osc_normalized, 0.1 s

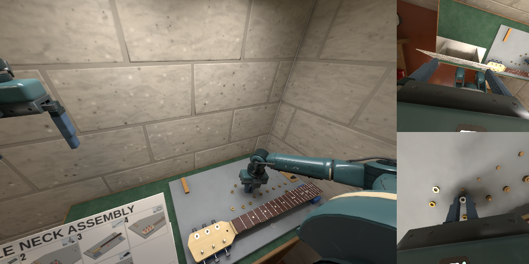R 385 -405 33, 1 1 -100, -35 -94 -2, 14. L 414 184 448, 0 0 -100, 0 -100 0, 110. Base. Head -22 32. Camera 113 -34 610, 79 -32 -53, -37 -93 0

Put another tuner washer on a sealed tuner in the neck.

[-0.021, 0.045, 0.070, 0.000, 0.000, 0.000, 0.80, 0.000, 0.000, 0.000, 0.000, 0.000, 0.000, -1.00, 0.000, 0.000, 0.000, 0.000, 0.000]
